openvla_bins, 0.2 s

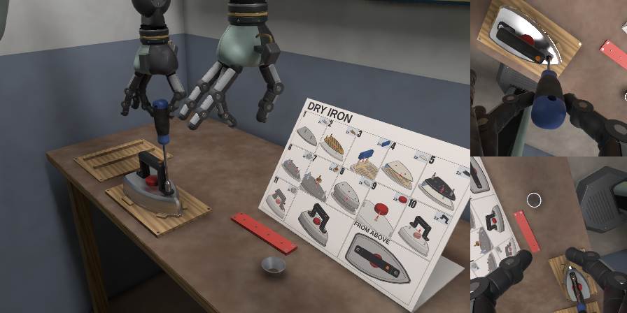R 20 -68 653, 1 90 43, -91 19 -38, 36, tips 0 -28 145, 23 102 130, 0 26 146, -23 102 129. L -164 -102 873, 0 90 43, 94 14 -32, 25, tips 0 22 144, 23 -82 144, 0 -21 146, -23 -79 145. Base. Camera 550, -1 -90 -43

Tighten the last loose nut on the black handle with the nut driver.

128 128 128 128 128 128 74 128 128 128 128 128 128 128 128 128 128 128 128 128 128 128 128 206 163 21 128 128 128 128 128 128 128 128 128 128 128 128 128 128 128
